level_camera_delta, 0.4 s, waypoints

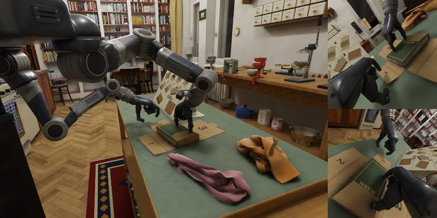R 73 323 727, 1 100 -1, -57 1 82, 55, tips 19 -2 124, 15 92 126, 6 44 71, -10 40 63, -21 40 57. L -81 328 837, 28 96 -4, -95 28 -11, 37, tips 15 -11 113, 15 -82 115, 7 -44 74, -10 -40 66, -21 -39 59. Base. Camera 368, -1 32 95, 100 4 0

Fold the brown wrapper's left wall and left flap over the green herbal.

R501506501501499501485t496505501i501498500m500500500r500500500l500500500 L548520527498513490501t500501500i500501500m500500500r500500501l500500500 B500500500
